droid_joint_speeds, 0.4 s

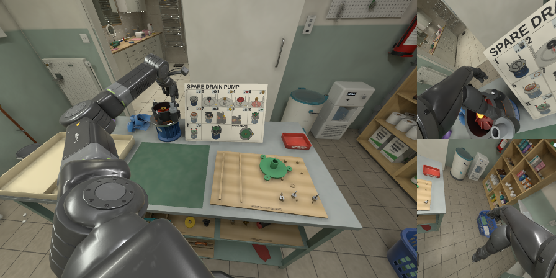R joints 6 125 29 106 116 -75 31, 379 -332 448, 0 0 -100, 100 0 0, 96, tips 15 -12 123, 21 106 124, 4 106 125, -13 107 122, -28 104 102. L joints 59 82 -41 71 61 -72 32, 443 699 201, 1 0 -100, -70 -71 0, 87, tips 29 6 123, 23 -95 125, 6 -95 126, -10 -40 66, -22 -40 60. Torso joints 315. Base. Head 45 40. Camera 66 62 565, 52 54 -66, 71 -71 -2

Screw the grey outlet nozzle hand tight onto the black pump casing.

[-0.02, 0.01, 0.00, -0.01, 0.00, 0.01, 0.00, 0.00, 0.000, 0.000, 0.000, 0.000, 0.000, 0.000, 0.000, 0.000, 0.000, 0.000, 0.000, 0.000, 0.000, 0.000, 0.000, -0.14, 0.20, -0.05, 0.28, 0.12, 0.06, 0.19, 0.45, 0.006, -0.070, 0.009, 0.000, 0.037, 0.000, 0.000, 0.041, 0.000, 0.000, 0.000, 0.000, 0.000, 0.000, 0.000, 0.000, 0.000, 0.000, 0.003, 0.00, 0.00]
